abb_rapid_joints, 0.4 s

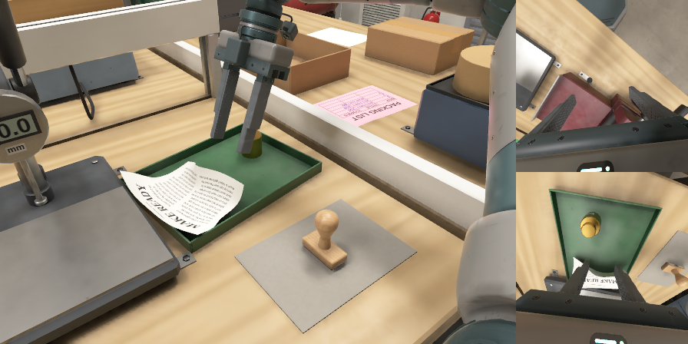R joints 33 119 -39 91 -43 79 107, 366 -674 84, 24 32 -91, -79 61 0, 60. L joints 123 -19 -118 14 135 -112 34, 678 -79 245, 0 0 -100, 0 100 0, 128. Torso joints 518. Camera 213 -121 409, 16 -81 -57, -98 -17 -3
T_ROB_R: MoveAbsJ [32.9,119.1,-39.4,90.6,-43.3,79.3,107.3], vmax, fine, tool0;
T_ROB_R: g_MoveTo 60.2;
T_ROB_L: MoveAbsJ [123.3,-18.9,-117.7,13.8,134.9,-112.0,33.8], vmax, fine, tool0;
T_ROB_L: g_MoveTo 128.0;
Set_torso [518.5];

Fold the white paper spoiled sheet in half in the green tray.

T_ROB_R: MoveAbsJ [29.2,119.6,-35.5,92.5,-45.1,78.3,110.5], vmax, fine, tool0;
T_ROB_L: MoveAbsJ [123.3,-18.9,-117.7,13.7,134.9,-112.0,33.7], vmax, fine, tool0;
